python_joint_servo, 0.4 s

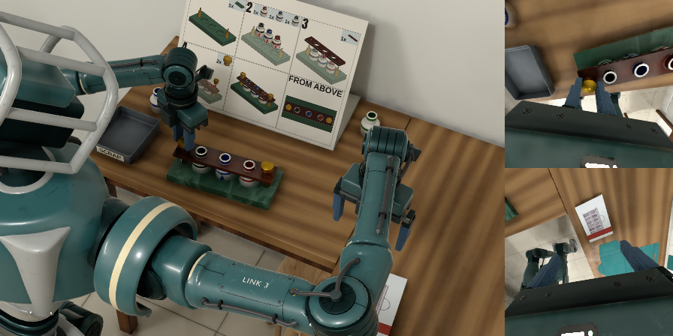R joints -1 105 9 107 106 -93 19, 361 -448 242, 0 0 -100, 0 -100 0, 110. L joints 65 13 -66 86 64 -106 48, 471 27 90, -1 0 -100, -28 -96 0, 26. Torso joints 354. Base. Camera -505 -719 1412, 56 33 -76, 53 -85 2
right.servo_j([-0.026, 1.828, 0.161, 1.873, 1.856, -1.619, 0.332])
right.gripper.move(0.110)
left.servo_j([1.139, 0.230, -1.147, 1.509, 1.122, -1.843, 0.846])
left.gripper.move(0.026)
torso.move(0.354)
base.move(0.000, 0.000, 0.000)

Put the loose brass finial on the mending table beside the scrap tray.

left.servo_j([1.081, 0.196, -1.061, 1.500, 1.046, -1.904, 1.421])
left.gripper.move(0.023)
